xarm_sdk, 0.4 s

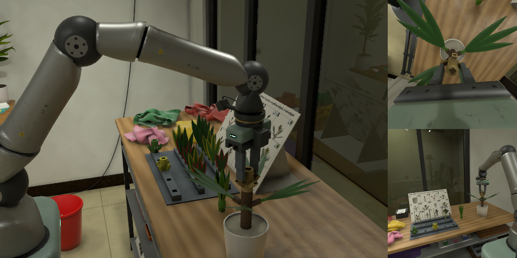R 591 -125 254, 0 0 -100, 88 48 0, 40. Base. Camera 230 -918 703, 26 89 -37, 96 -29 -2
arm.set_servo_cartesian([591.4, -125.0, 254.0, -179.7, 0.0, 118.7])
arm.set_gripper_position(311)
base.move(0.0, 0.0, 0.0)

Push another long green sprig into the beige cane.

arm.set_servo_cartesian([591.4, -124.6, 262.7, -179.7, -0.1, 118.8])
base.move(0.0, -0.2, 0.0)
